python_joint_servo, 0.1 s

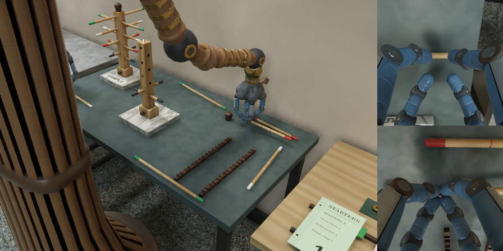R joints 6 25 15 50 -6 -74 131, 677 -384 809, 0 0 -100, -85 -53 0, 7, tips 0 -13 176, 14 -2 176, -2 14 177, -14 2 177. L joints -80 -33 79 77 34 -73 -65, 461 560 817, 0 0 -100, -55 84 0, 40, tips 0 30 179, 30 0 179, 0 -30 179, -30 0 179. Torso joints 657. Camera -573 -857 1657, 70 44 -56, 53 -84 1
right.servo_j([0.101, 0.435, 0.257, 0.870, -0.110, -1.287, 2.284])
right.gripper.move(0.007)
right.move_thumb(0.000, -0.013, 0.176)
right.move_index(0.014, -0.002, 0.176)
right.move_middle(-0.002, 0.014, 0.177)
right.move_ring(-0.014, 0.002, 0.177)
left.servo_j([-1.397, -0.576, 1.382, 1.341, 0.595, -1.271, -1.133])
left.gripper.move(0.040)
left.move_thumb(0.000, 0.030, 0.179)
left.move_index(0.030, 0.000, 0.179)
left.move_middle(0.000, -0.030, 0.179)
left.move_ring(-0.030, 0.000, 0.179)
torso.move(0.657)

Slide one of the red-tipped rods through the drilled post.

right.servo_j([0.099, 0.430, 0.257, 0.878, -0.109, -1.290, 2.285])
right.gripper.move(0.000)
right.move_thumb(0.000, -0.007, 0.173)
right.move_index(0.004, 0.000, 0.170)
right.move_middle(0.000, 0.003, 0.171)
right.move_ring(-0.003, 0.000, 0.170)
left.move_thumb(0.000, 0.029, 0.179)
